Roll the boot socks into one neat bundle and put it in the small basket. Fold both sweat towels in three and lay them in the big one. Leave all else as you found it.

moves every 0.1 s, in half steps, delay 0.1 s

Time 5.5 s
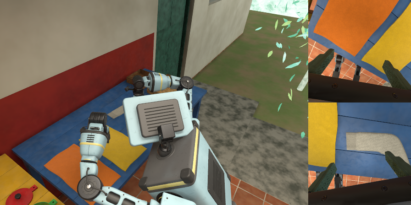C536 R482729540500600500522500598110e558683551 L441727446500600500522500598110e444705376

hold
B500499499
B500497498
B500494495
B501490493
B501487490
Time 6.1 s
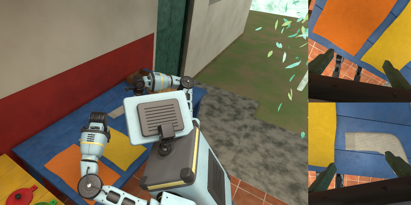C536 R484729542500600500523500597110e560683553 L442727448500600500523500597110e444705380

B501484488
B501481485
B501478484
B501476482
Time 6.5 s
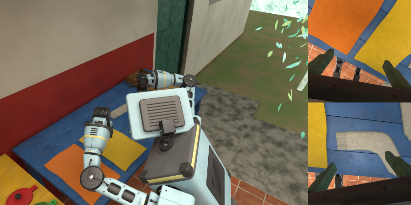C536 R490729552500600500527500596110e568683561 L444727460500600500527500596110e444705393

B502474480
B502471477
B501469476
B501467475
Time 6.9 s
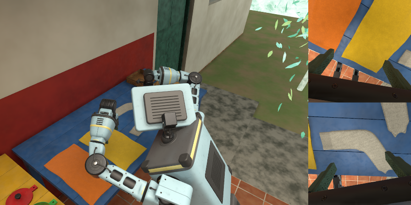C536 R501729568500600500533500594110e580683572 L450727479500600500533500594110e446705412

B502465473
B502463472
B502462471
B501462471
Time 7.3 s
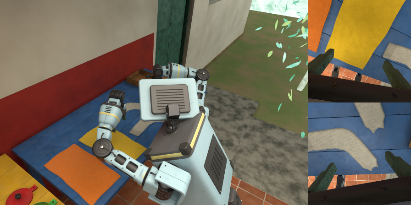C536 R517729587500600500540500592110e596683585 L458727503500600500540500591110e449705437

B501461470
B502460470
B502460469
B502461469
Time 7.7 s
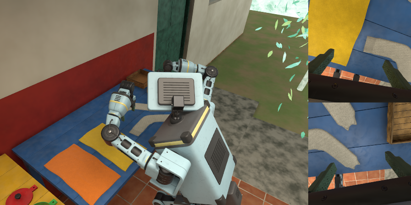C536 R537729607500600500548500587110e615683598 L471727528500600500549500587110e456705464

B501461470
B501461471
B502462471
B502463471
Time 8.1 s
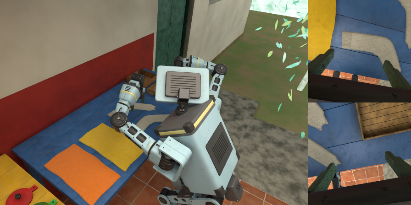C536 R558729624500600500556500583110e635683608 L485727552500600500556500583110e464705489

B502464473
B502466474
B501468475
B501470477
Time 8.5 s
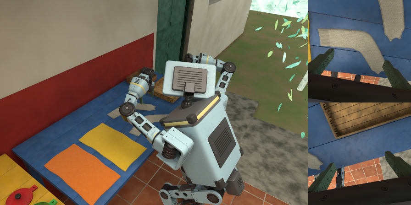C536 R578729639500600500563500578110e654683616 L500727573500600500563500578110e473705511

B501472479
B502475481
B502477482
B501480484
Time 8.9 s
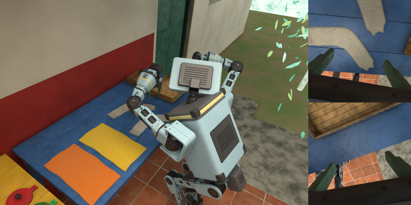C536 R595729648500600500567500574110e668683621 L512727587500600500568500574110e482705527

B501483487
B501486489
B501488491
B500491494
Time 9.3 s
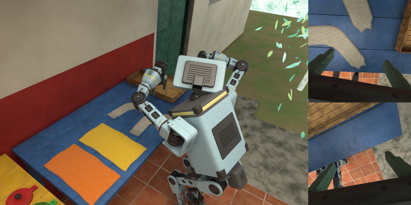C536 R605729654500600500570500571110e676683623 L520727596500600500570500571110e487705536

B500495497
hold
hold
hold
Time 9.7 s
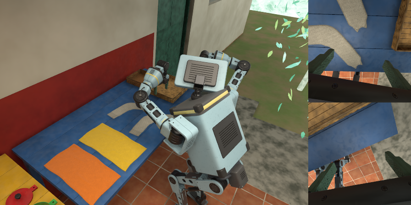C536 R608729655500600500571500571110e678683624 L522727598500600500571500570110e488705537

hold
hold
hold
R502500501
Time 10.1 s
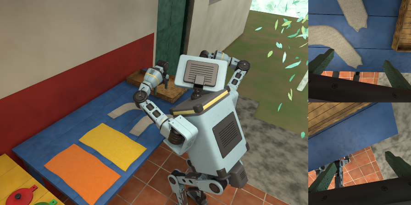C536 R607729655500600500571500571110e677683624 L522727598500600500571500571110e488705537

R504500501499502502500
R507500500499506504500
R509500502498506506500
R510502503496506505500
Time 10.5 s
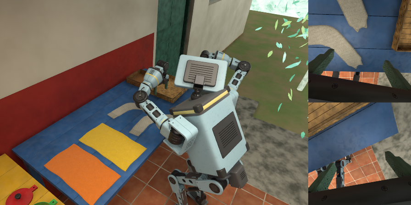C536 R609729655497600499573502568110e680686624 L522727598500600500571500571110e488705537

R512504504495508506500e517518498
R513504502496510509500e521524496
R513504502494512511500e522532497
R512508501494512511500e520536500
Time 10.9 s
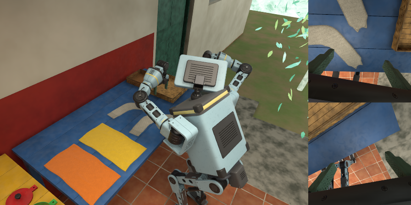C536 R612730656491600496577509563110e684691623 L522727598500600500571500571110e488705537

R509508502493512512500e520538500
R507510500490510513500
R504512498489510514500
R500514497489510514500
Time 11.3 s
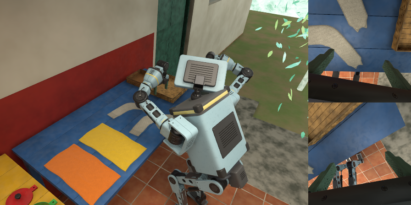C536 R613732656480598491581521555110e688701624 L522727598500600500571500571110e488705537

R492514497489508514500
R484514495488506513500
R478514493488504513500e495548514
R473512490488502513500e486550519
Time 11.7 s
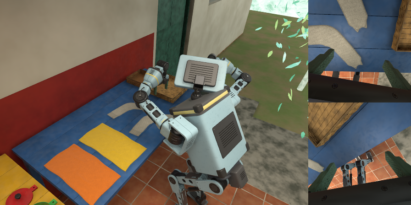C536 R610735655470594484580535549110e688713627 L522727598500600500571500571110e488705537

R464508488488500513500e479556524
R458508486486496512500e470552527
R454504485488494509500e464544528
R452500484491492508500e460538527
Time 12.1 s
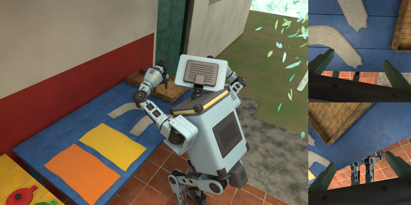C536 R601736652462589475576546547110e681724632 L522727598500600500571500571110e488705537

R450496483492488507500e453526530
R450494480495486504500e451518529
R450490480496486502500e446510529
R450488480500486500500e448504526
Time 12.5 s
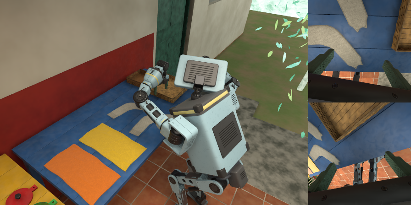C536 R591735648462586467570550551110e671729639 L522727598500600500571500571110e488705537

R451486479501484498500e449494525
R452482477502484497500e448488523
R454480478504484495500e446480522
R457478478508484493500e448472519
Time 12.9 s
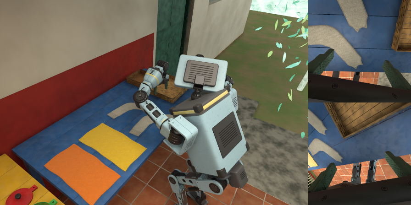C536 R580731643468588465564547560110e659726644 L522727598500600500571500571110e488705537

R460476477510484493500e451468516
R462474477510486493500e453464513
R465474477512488491500e453458510
R468472479514488491500e457458508
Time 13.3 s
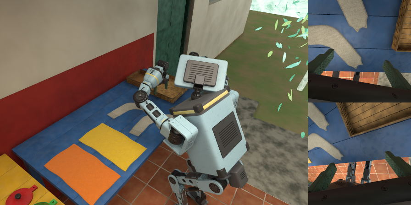C536 R572726639478592469560538570110e648718647 L522727598500600500571500571110e488705537

R472472481514490491500e459452505
R478472483514492491500e463454500
R480470483514492491500e468448496
R484476485516494489500e469452494
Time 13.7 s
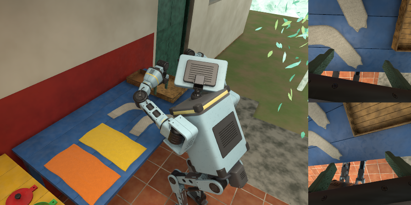C536 R567720635487597478557526578110e640707647 L522727598500600500571500571110e488705537

R487476488516496489500e470454493
R488474489516496492500e474454491
R490478490515498494500e477460490
R493480492513498492500e483462490
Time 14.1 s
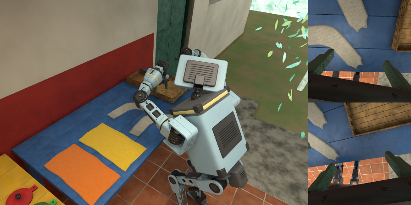C536 R564715632494599489556513582110e634698645 L522727598500600500571500571110e488705537

R495482494512498494500e488464489
R496482495511500496500e490470490
R498486496509500494500e492476491
R497488498508500496500e492478491
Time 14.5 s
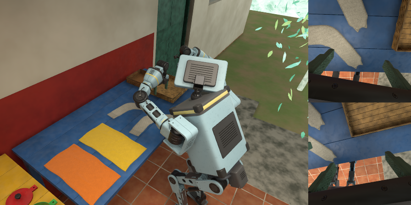C536 R563711631499600497556503583110e632691643 L522727598500600500571500571110e488705537

R497492498505500496500e495484494
R498494499e498490496
R500496500503500500500
R500498500
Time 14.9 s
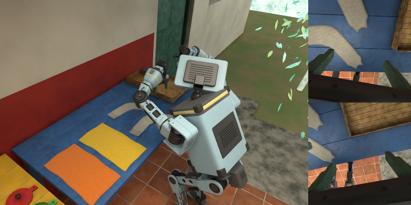C536 R563710631500600500556500583110e631689642 L522727598500600500571500571110e488705537

R500500500500500500500
R500500500
hold
R492504497500494500491 L491504498500500500491
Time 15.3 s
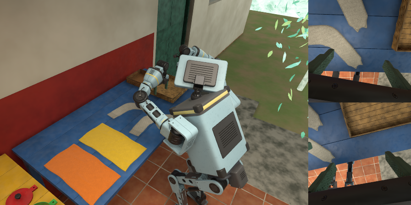C536 R563710631500600500556500583110e631689642 L522727598500600500571500571110e488705537

R467524488500468500500 L454518491e471486468
R440544477500444500485 L415532484500498500485e450478443
R426552472500434500500 L394534481e449470432
R425552474500432500491 L394534481500498500491e458474439
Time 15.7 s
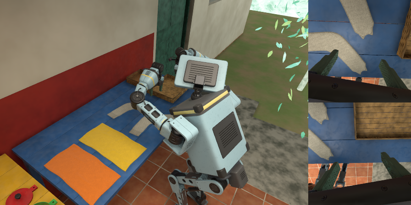C536 R552717627500600500525500597092e622692643 L507732595500600500570500571092e480701527

R431556476500430500500e442508491 L399532482e463494450
R430558477500430500491e446506489 L402532482500500500491e467514458
R428556476500432503500e440518490 L397532481e472522464
R429556475499432502492e436528489 L394532481500498500492e476522465
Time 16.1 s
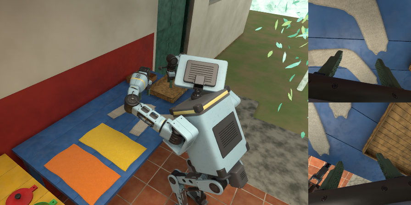C536 R537729622500600500474500596074e608695641 L485739591500600500570500571074e472703518

R430552473500430500500 L394532481e478520469
R430550470502430501491 L396532482500498500491
R430552470502432501500 L396532482
R430552473499432502491 L397532481500498500491
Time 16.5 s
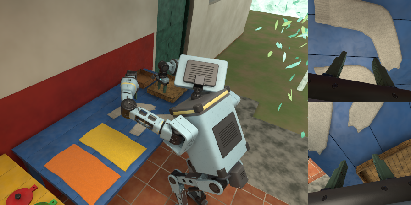C536 R521741616500600500429500571057e594701637 L462746587501600500569500572057e469707513

R430554473499432502500 L399532482
R430554473502432501492e439528465 L399534482500498503492
R430554473502432501500e438520459 L398534484
R435548477500438500500 L406530485
